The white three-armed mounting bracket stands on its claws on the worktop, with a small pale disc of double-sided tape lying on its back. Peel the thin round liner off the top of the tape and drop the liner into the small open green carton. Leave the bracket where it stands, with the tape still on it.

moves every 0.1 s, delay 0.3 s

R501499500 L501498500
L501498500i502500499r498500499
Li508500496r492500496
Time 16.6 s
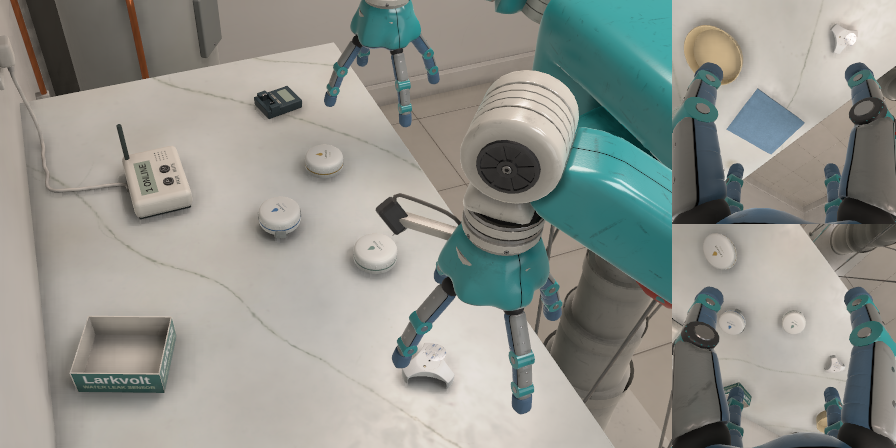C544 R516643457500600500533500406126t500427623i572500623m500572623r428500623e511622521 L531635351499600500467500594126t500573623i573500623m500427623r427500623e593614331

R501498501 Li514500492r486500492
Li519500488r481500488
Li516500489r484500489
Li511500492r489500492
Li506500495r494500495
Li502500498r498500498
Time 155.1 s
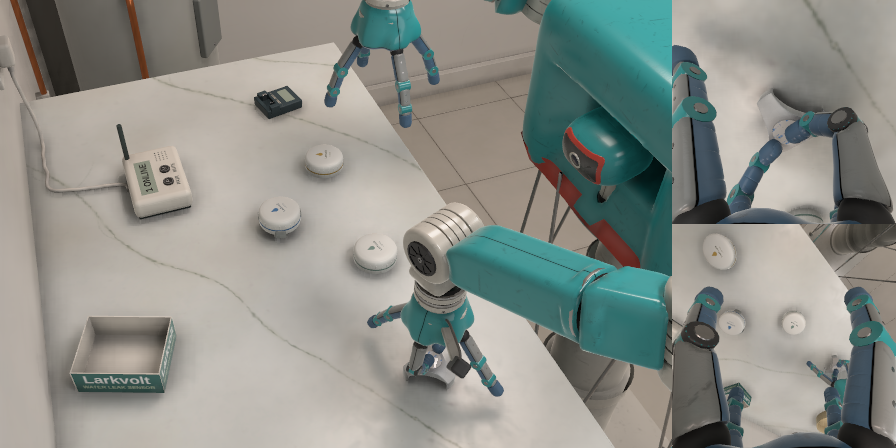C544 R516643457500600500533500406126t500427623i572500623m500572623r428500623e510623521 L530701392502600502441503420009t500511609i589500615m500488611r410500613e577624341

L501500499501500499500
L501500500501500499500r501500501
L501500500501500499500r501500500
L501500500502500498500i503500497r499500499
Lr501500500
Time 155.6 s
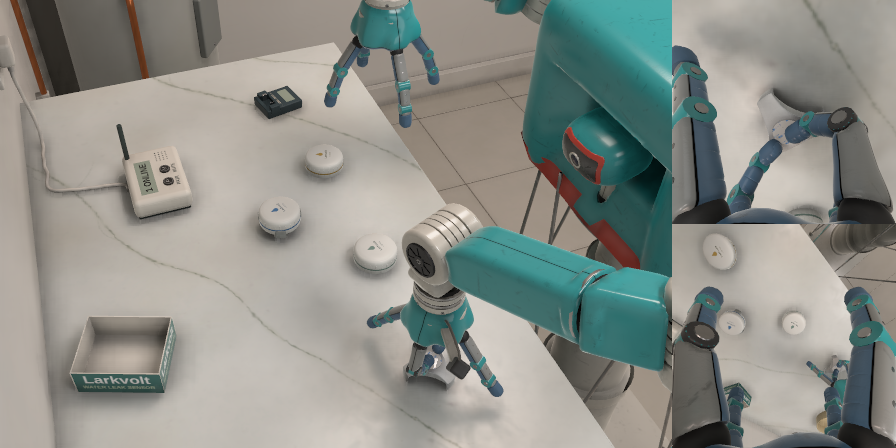C544 R516643457500600500533500406126t500427623i572500623m500572623r428500623e510623521 L530701392502600503441504420009t500511609i589500615m500488611r409500613e577624341

L501500500502500499500
L501500500
L501500500502500498500
hold
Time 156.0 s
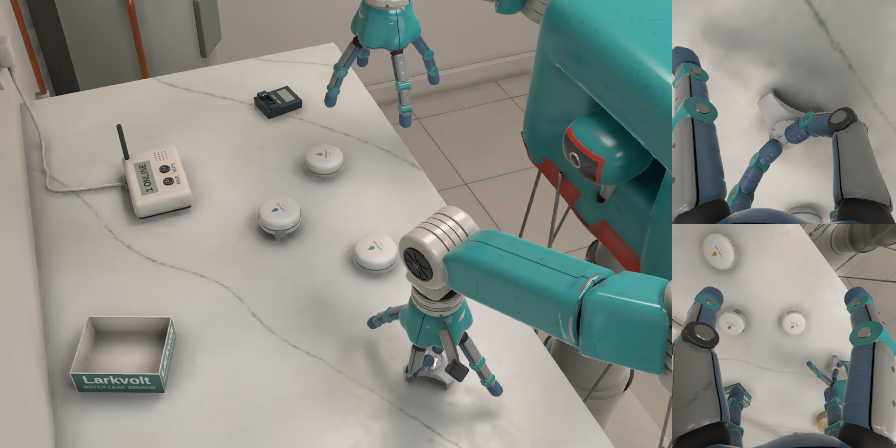C544 R516643457500600500533500406126t500427623i572500623m500572623r428500623e510623521 L530701392504600505441506420009t500511609i588500615m500488611r411500614e578625340

L501500500502500499500
L501500500502501499500
hold
L501500500501500498500
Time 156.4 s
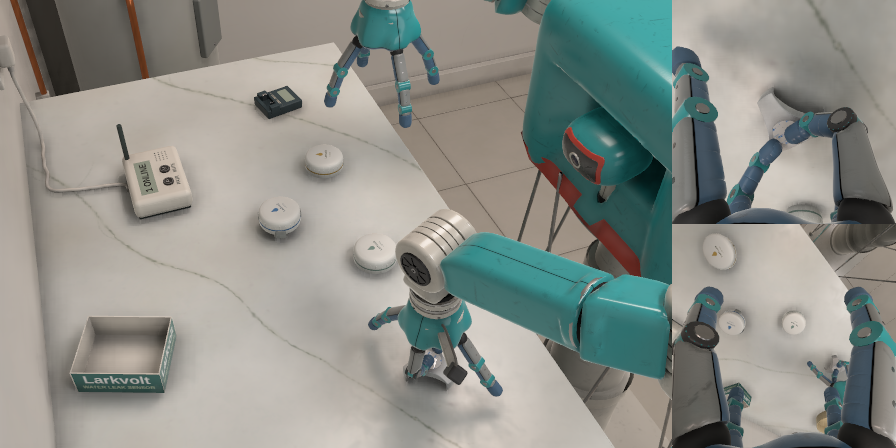C544 R516643457500600500533500406126t500427623i572500623m500572623r428500623e510623521 L530701392506600507441509420009t500510609i588500615m500488611r412500615e578626340

hold
hold
L501500500501500500500
hold
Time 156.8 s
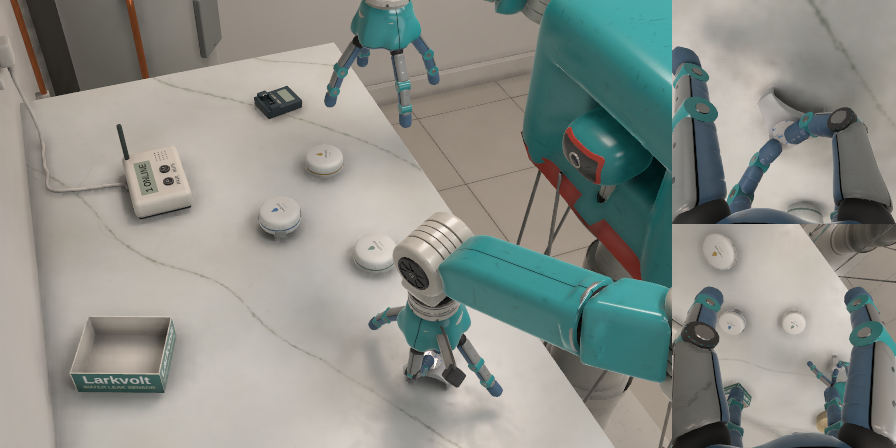C544 R516643457500600500533500406126t500427623i572500623m500572623r428500623e510623521 L530701392507599509441512420009t500510608i588500615m500488611r412500615e578626340

hold
L501499500501500499500
hold
hold
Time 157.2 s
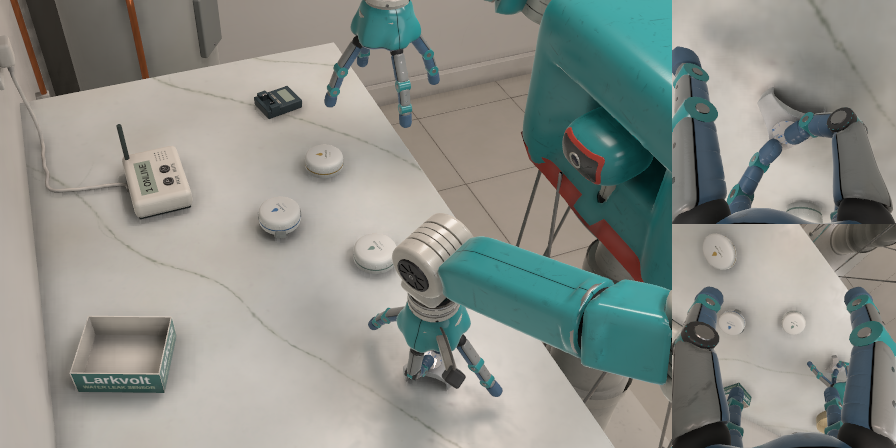C544 R516643457500600500533500406126t500427623i572500623m500572623r428500623e510623521 L530701392507599510441512420009t500510608i588500615m500488611r412500615e578627339

L501499500501500499500
hold
hold
L501500500t500500501m500504498
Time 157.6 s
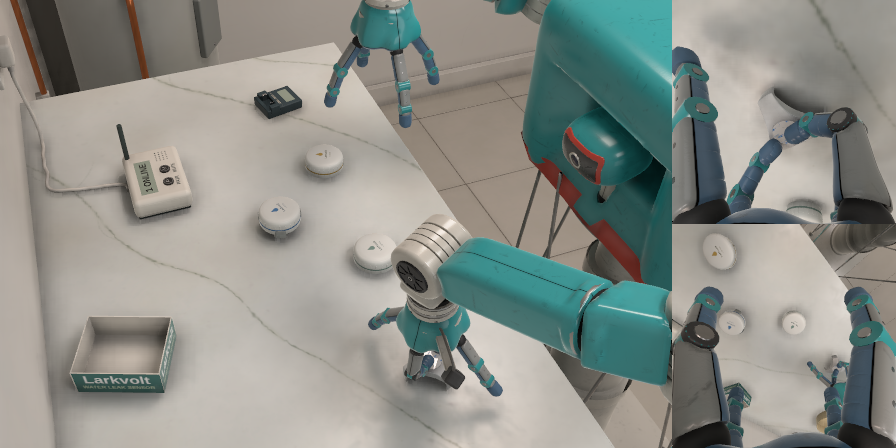C544 R516643457500600500533500406126t500427623i572500623m500572623r428500623e510623521 L530700392508599511441514420009t500510609i588500615m500488611r412500615e578627339

L501501500i502500498m500505497r502500502
Lt500499500i501500499
L501501500m500506497r504500503
Li501500499r506500503
Li501500499m500505497r505500503
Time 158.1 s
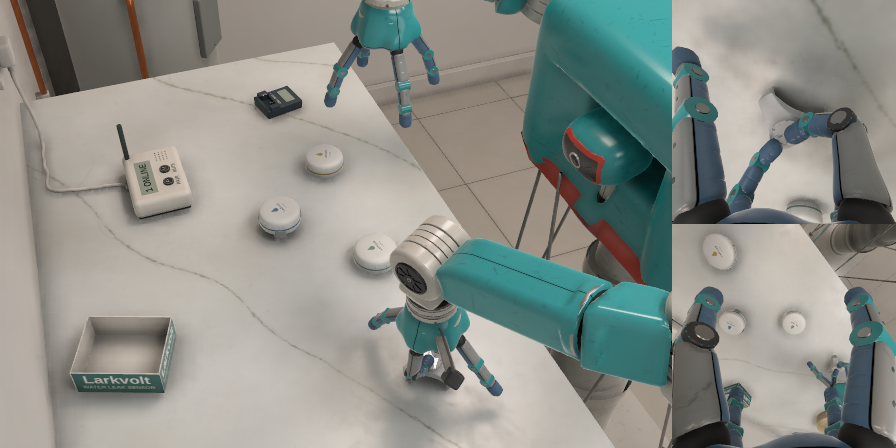C544 R516643457500600500533500406126t500427623i572500623m500572623r428500623e510623521 L530701392509599512442515420008t500510608i588500616m500488611r412500615e578627339

Lt500500502r505500503
hold
hold
L501498500i502500499r499500500
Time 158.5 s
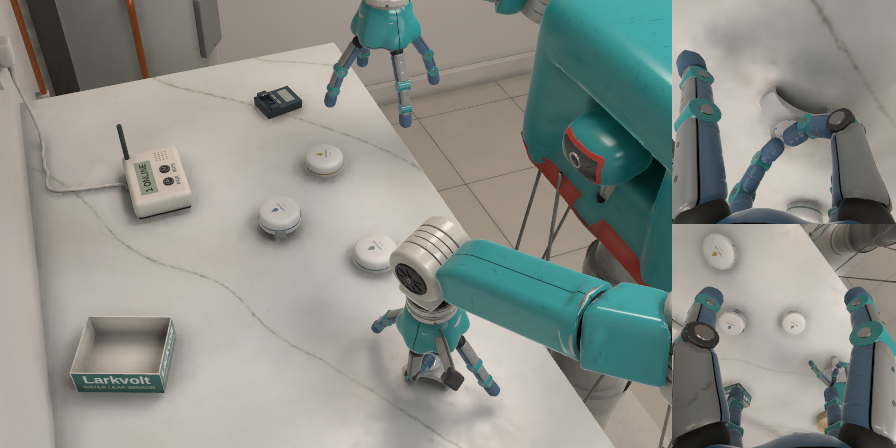C544 R516643457500600500533500406126t500427623i572500623m500572623r428500623e510623521 L530701392509599512442515420004t500508607i584500618m500491610r418500619e578627339

L501497500t500502503i509500494m500501499r492500495
L501495500t500504503i513500490m500498500r486500491
L500495500500502501500t500507503i511500491m500494501r487500490
L499496499498507503500t500508501i507500494m500492501
L499497497495513505500t500506501i506500495
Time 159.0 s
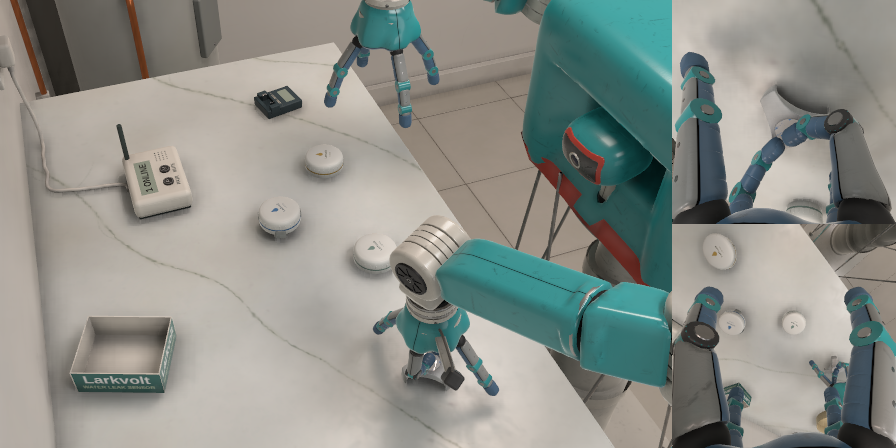C544 R516643457500600500533500406126t500427623i572500623m500572623r428500623e510623521 L530701392509599511442515420003t500508608i584500618m500491610r418500619e578627339

L499498497494515505500r498500498
L498498497494518505500t500503500i503500497m500496500r495500496
L499499498497529504500t500504500i502500498m500496500
L500499500499537502500
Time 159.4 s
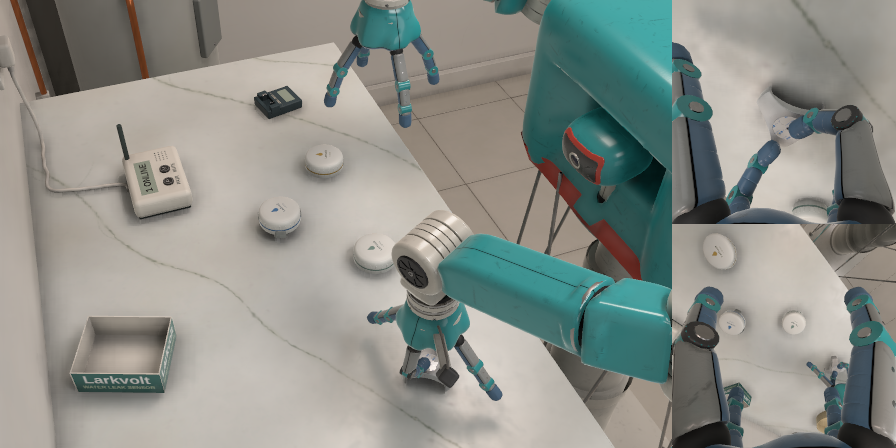C544 R516643457500600500533500406126t500427623i572500623m500572623r428500623e510623521 L530700391506600507433510426017t500516611i592500612m500485611r408500612e578626339

L501498500500526501500
Li503500497
L501498501500501500500
hold
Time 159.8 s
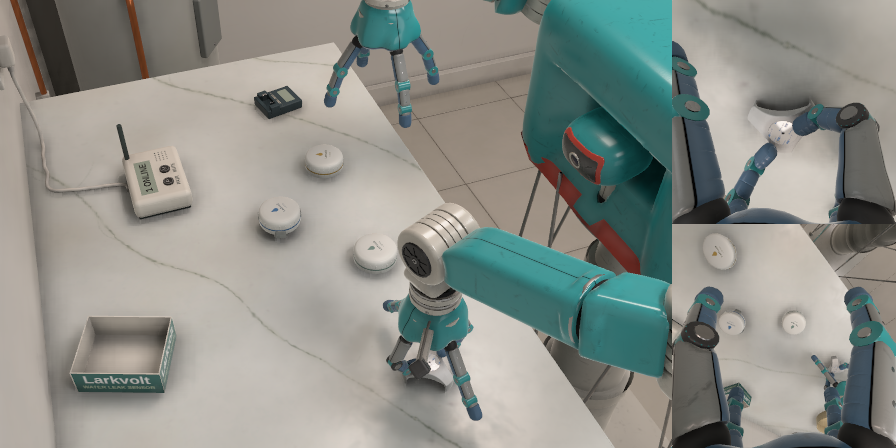C544 R516643457500600500533500406126t500427623i572500623m500572623r428500623e510623521 L529700390502600501409502458025t500520611i594500610m500481611r405500610e578626340

Li503500497
L501498500
hold
hold
